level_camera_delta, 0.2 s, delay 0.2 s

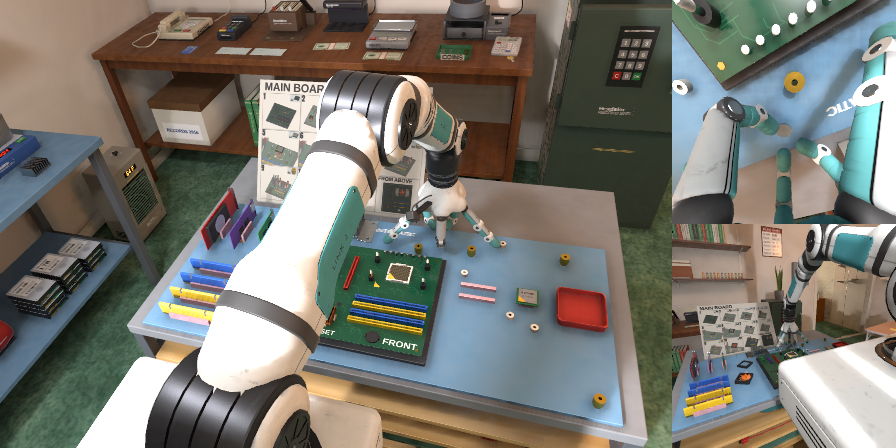R 154 773 831, 0 100 0, 16 0 99, 30, tips 0 -23 132, 113 -37 129, 13 18 133, -13 18 133, -113 -37 129. Base. Camera 792, -7 65 75, 100 10 0

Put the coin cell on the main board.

R498505500500500500501t500500500i500500500m500500500r500500500l500500500 B500500500
